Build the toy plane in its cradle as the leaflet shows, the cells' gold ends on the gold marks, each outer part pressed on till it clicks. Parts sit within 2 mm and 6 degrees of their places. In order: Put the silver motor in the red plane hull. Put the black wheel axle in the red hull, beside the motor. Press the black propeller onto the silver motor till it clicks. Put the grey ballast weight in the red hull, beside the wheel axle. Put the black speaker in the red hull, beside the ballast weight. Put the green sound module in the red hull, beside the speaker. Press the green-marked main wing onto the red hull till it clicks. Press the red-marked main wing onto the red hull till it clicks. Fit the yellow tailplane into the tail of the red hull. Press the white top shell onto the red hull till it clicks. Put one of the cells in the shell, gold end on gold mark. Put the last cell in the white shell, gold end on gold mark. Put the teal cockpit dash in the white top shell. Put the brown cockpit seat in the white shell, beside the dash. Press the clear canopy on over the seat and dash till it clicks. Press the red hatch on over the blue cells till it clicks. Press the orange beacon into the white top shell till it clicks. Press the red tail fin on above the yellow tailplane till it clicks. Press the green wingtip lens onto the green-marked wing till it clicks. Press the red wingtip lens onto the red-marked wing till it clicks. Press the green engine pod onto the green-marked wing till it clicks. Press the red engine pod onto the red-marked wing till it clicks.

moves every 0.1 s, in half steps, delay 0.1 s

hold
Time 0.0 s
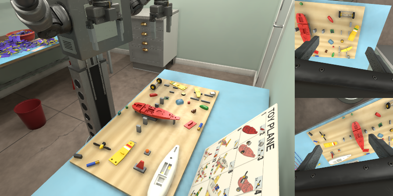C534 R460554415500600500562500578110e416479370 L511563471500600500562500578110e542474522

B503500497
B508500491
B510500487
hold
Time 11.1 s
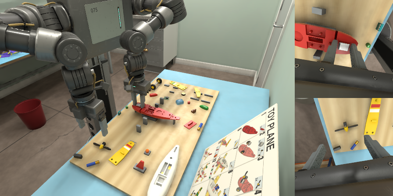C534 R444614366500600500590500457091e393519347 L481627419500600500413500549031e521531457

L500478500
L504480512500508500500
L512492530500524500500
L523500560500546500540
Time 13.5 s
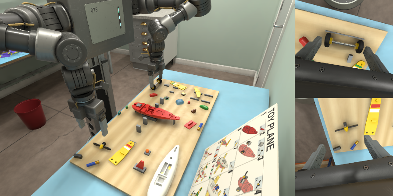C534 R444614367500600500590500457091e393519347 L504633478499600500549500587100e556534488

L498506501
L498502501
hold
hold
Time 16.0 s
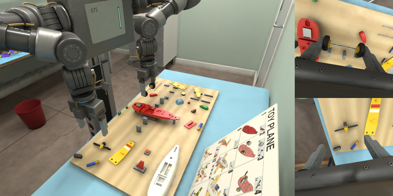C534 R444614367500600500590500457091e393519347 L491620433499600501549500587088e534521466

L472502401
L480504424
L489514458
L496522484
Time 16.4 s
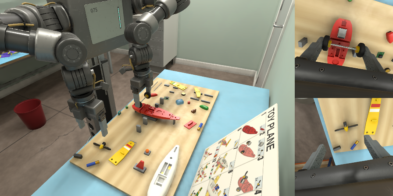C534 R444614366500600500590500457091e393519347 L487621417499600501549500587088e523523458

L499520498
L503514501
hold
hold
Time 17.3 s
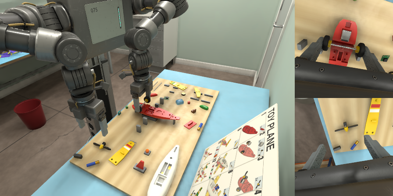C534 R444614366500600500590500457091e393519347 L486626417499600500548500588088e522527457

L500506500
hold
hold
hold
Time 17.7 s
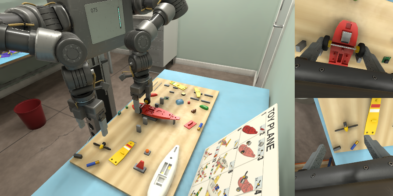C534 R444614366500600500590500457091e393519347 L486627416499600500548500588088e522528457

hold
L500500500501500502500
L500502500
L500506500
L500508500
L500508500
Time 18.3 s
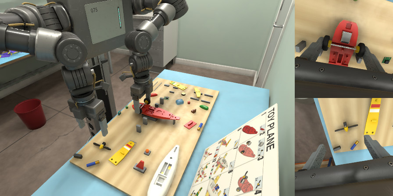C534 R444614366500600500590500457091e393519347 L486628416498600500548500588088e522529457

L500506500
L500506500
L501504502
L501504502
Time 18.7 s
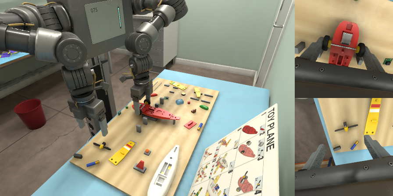C534 R444614366500600500590500457091e393519347 L486629416498600500548500588088e522529457

L500504500
L500506500
L500506500
L498504501
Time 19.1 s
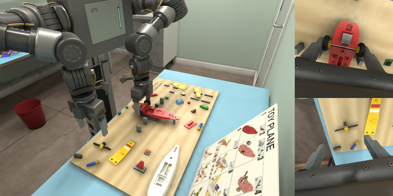C534 R444614366500600500590500457091e393519347 L486630416498600500548500588088e522530457

L498504501
L498504501
L500506500
L500506500
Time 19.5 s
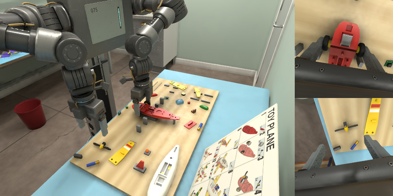C534 R444614366500600500590500457091e393519347 L486631416499600500548500588088e522531457

L501506502
L501504502
L500504500
L500504500
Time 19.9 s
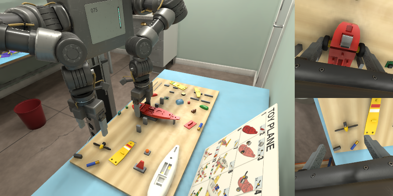C534 R444614366500600500590500457091e393519347 L486632416498600500548500588088e522532457

L498504501
hold
hold
L500500500500500500514
L500500500500500500509
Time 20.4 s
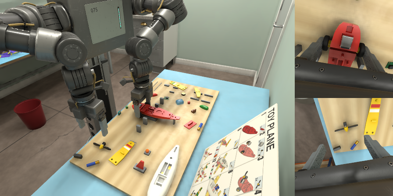C534 R444614366500600500590500457091e393519347 L486633416499600500548500588088e521532457

hold
hold
R500502500 L500498500
R503510501 L499480503
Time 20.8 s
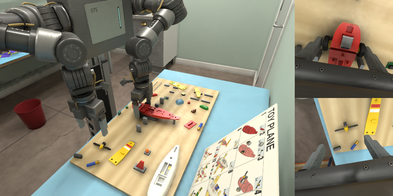C534 R444614366500600500590500457091e393519347 L486633416499600500548500588097e521532456

R504524503 L499456503
R509554504 L501422502
R512578505 L509402504500500500460
R512572505498500501500 L532422517500496500460
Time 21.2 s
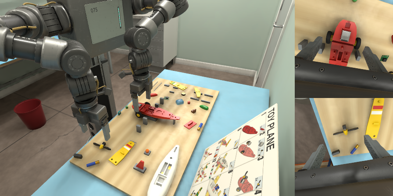C534 R446624367500600500590500457091e397526346 L487618417499600500548501588097e523522459

R509548504 L559462534500490500460
R506522503 L587492553500484500460
R504506503 L608502567500480500460
L617502576500478500500
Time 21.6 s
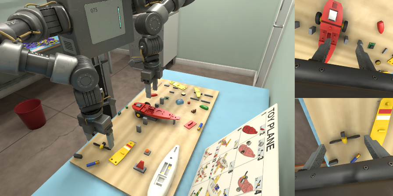C534 R447631367500600500590500457091e400530346 L503614427499600499539501592045e538517470

L622500576502478499500
L619502575502478499500
L618502573502478499500
L612502570502480499500
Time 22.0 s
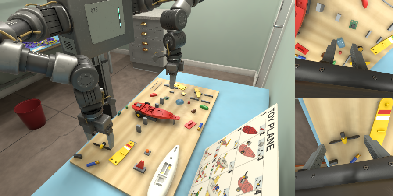C534 R447631367500600500590500457091e400530346 L528614442499600500524500597034e555517490

L604498563499482498500
L572498546499486498500
L539496527
L515498510502496499500
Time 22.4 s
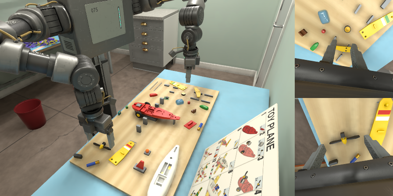C534 R447630368500600499590500457091e400530346 L544614452500600499514501599034e562517504

L504500503
hold
hold
hold
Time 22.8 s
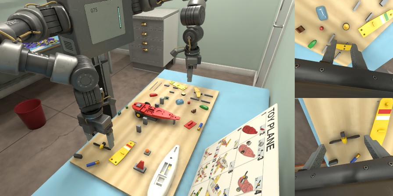C534 R447631367500600500590500457091e400530346 L544614453500600500513500599034e563517504

hold
R500508500502498499500
R502516499502496499500
R502522499500496500500e496526497
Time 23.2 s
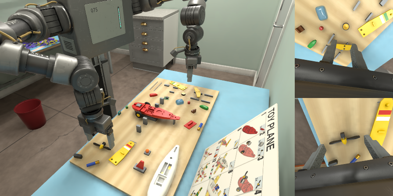C534 R447632367500600500591500458091e400531346 L544614453500600500513500599034e563517504

R502524499
R500520500
R500512500
R500506500
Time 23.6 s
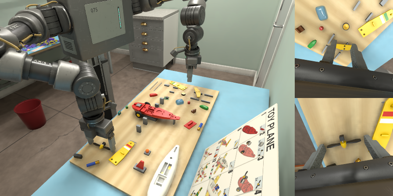C534 R447636367500600500591500459091e400535346 L544614453500600500513500599034e563517504

hold
hold
R500500500499500498485
hold
hold
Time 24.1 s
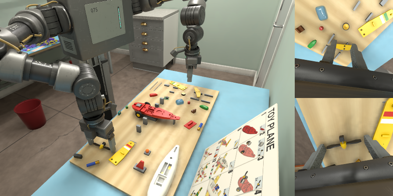C534 R448637367500600500591499459091e400535346 L544614453500600500513500599034e563517504

hold
hold
hold
R500492500500500500495
R502480504500502500500
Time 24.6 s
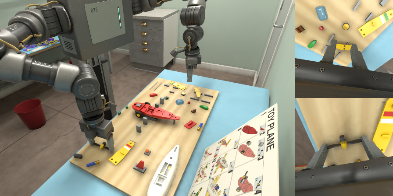C534 R448636367501600500591499459079e400535346 L544614453500600500513500599034e563517504

R509460518500514500500
R518446538501530502500
R531442567501556502500
R541450589500576500500
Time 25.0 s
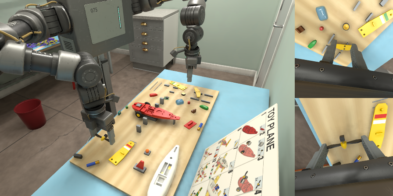C534 R451626375501600500580499441079e405530347 L544614453500600500513500599034e562517504

R547468604500588500500e608478524
R547488609501592502500e622488533
R549498612502594499500e627496543
R550500611502594499500
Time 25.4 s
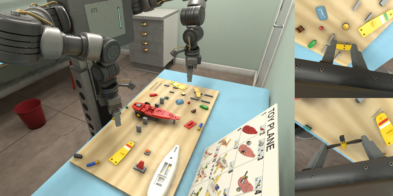C534 R461622397500600499528499404079e429527353 L544614453500600500513500599034e562517504

R551500609500594500500
R551498604500590500500
R545500589500578500500
R534502568500560500500
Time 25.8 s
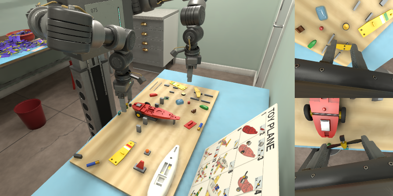C534 R471622418500600499467499406079e453528367 L545614453500600500513500599034e562517504

R518506538502536499500
R508506514502516499500
hold
R499502498
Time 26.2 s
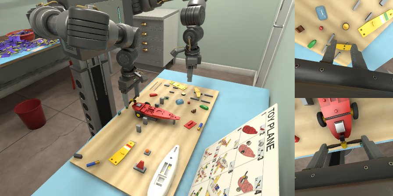C534 R474623423500600500452500413079e458529371 L544614453500600500513500599034e562517504

hold
hold
R498504501499500498500
R498508501498500496500e506502508
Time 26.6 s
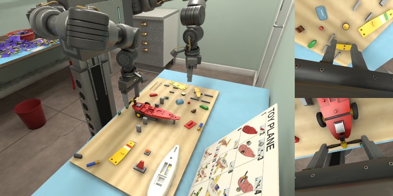C534 R474624423500600499452500413079e458530371 L544614453500600500513500599034e562517504

R498512501e506506508
R500512500e504504503
R500508500e501506502
hold
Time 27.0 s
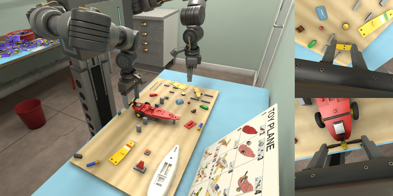C534 R474626423501600499452499412079e458530372 L545614453500600500513500599034e563517504

hold
hold
hold
R500500500499500498500
R500502500
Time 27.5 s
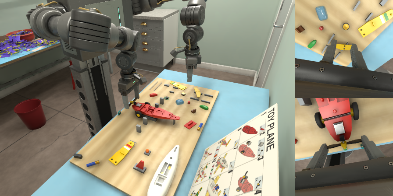C534 R474626423501600499452499412079e458531372 L544614453500600500513500599034e562517504

R498506501
R499508503
R501508502
R500506500
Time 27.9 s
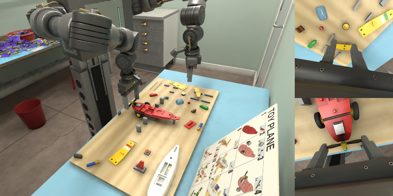C534 R474627423502600498452499412079e459532372 L544614453500600500513500599034e562517504

R500506500
R500506500
R500506500
R500506500
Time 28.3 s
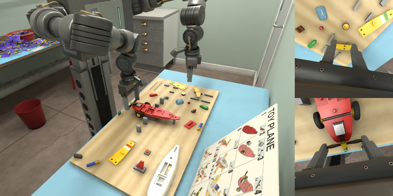C534 R474628423502600498452500412079e459533372 L544614453500600500513500599034e562517504

hold
hold
hold
R500504500500500500514
R500502500500500500509
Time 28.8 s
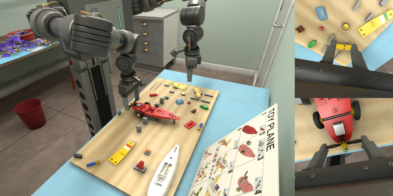C534 R474629423502600498452500412079e459533372 L544614453500600500513500599034e562517504

R500496500
R500484500
R500474500
R496470497
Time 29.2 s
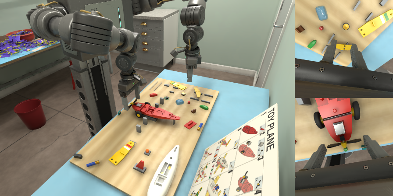C534 R474626423502600498452500412088e459531372 L544614453500600500513500599034e562517504

R486478482500510500500
R472488460500522500460
R449496425501538502460
R430500399501550502467
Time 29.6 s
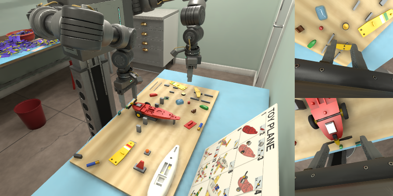C534 R468623415501600498439499421060e449528364 L545614453500600500513500599034e562517504

R421504386501558502500e363498421
R417508383500562500500e346500428
R417514383500562500500e335508441
R418522385501562502500e334516457
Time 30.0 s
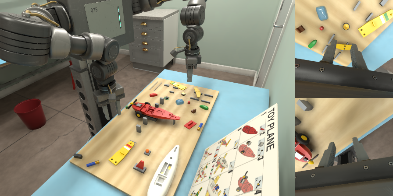C534 R452624391501600499411500454041e418529349 L544614453500600500513500599034e563517504

R417524383501562502500e334518473
R419524387500560500500e349514490
R423522389500558500500e365514502
R435518399500554500500
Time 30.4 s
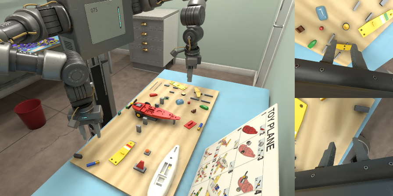C534 R435629367500600500400500496041e386532346 L544614452500600500513500599034e563517504

R452512426500538500500
R473506458500522500500
R491500482
R498500496498502501500
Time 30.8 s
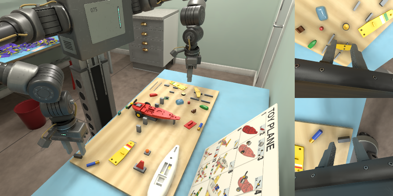C534 R428631356500600501401500516041e375534348 L544614453500600500513500599034e563517504

hold
R501500502
hold
hold
R500504500500508500500
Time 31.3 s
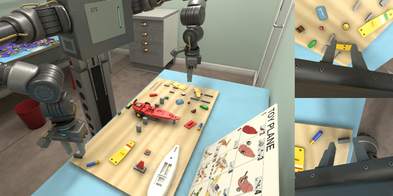C534 R428631356500600500401500515041e375534347 L544614453500600500513500599034e563517504

R499508503499514498500
R499512503499512498500
R499514503500506500500
R500512500
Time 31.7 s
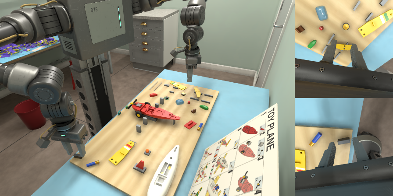C534 R428633357500600500403500522041e375535347 L544614453500600500513500599034e563517504

R500506500
hold
hold
R500500500500500500480
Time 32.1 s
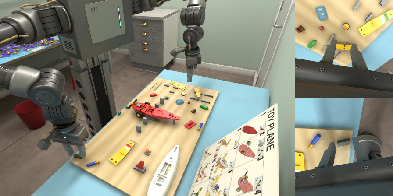C534 R428634357500600500403500523041e376536347 L544614453500600500513500599034e563517504

hold
hold
hold
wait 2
R500474500
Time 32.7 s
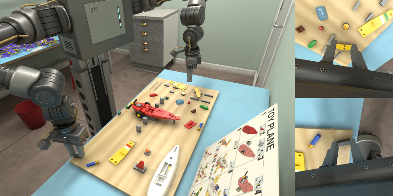C534 R428635357500600500403500523029e376536347 L544614453500600500513500599034e563517504

R505450504
R524432519500502500500
R547432536500506500500e547460495
R573454556500508500500e586464491
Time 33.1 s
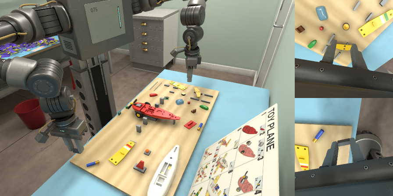C534 R431624359501600500403501524029e378530347 L544614453500600500513500599034e563517504

R589482568501510502500e619478493
R598498577501510502500e638490499
R597500580500512500500e635494507
R598500582502512499500e637496520
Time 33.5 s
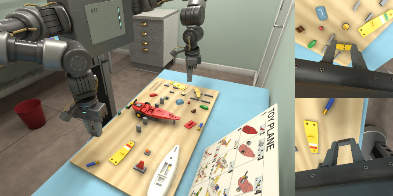C534 R449620373499600500405500531029e405526347 L545614453500600500513500599034e562517504

R598502582502512499500
R598502582500510500500
R598500582499510498500
R597500580499510498500
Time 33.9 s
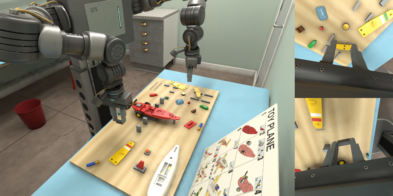C534 R469621390499600500408500539029e433527355 L544614453500600500513500599034e563517504

R595500576502512499500e606500559
R590500572502512499500
R581500568499510498500e587492565
R559500550499506498500e561486551
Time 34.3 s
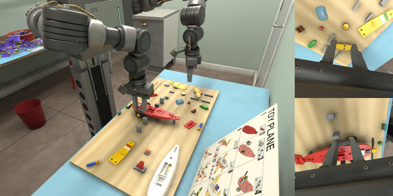C534 R489621406500600500411500546029e453526368 L544614453500600500513500599034e562517504

R535500527e532482530
R514500509
R503500501
hold
